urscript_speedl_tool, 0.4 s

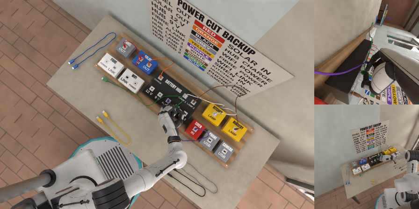R 108 1177 166, 52 39 76, -83 1 56, 0, tips 24 52 155, 27 82 158, 9 63 90, -14 60 80, -31 59 73. Base. Camera 1277, 0 99 15, 100 0 0

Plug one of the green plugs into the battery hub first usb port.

speedl(in_tool([0.003, -0.001, 0.002, 0.00, 0.00, 0.00]), a=5)
rq_move(255)
set_thumb([0.000, 0.000, 0.000])
set_index([0.000, 0.000, 0.000])
set_middle([0.000, 0.002, -0.002])
set_ring([0.001, 0.004, -0.002])
set_little([0.000, 0.000, 0.000])
set_base([0.000, 0.000, 0.000])
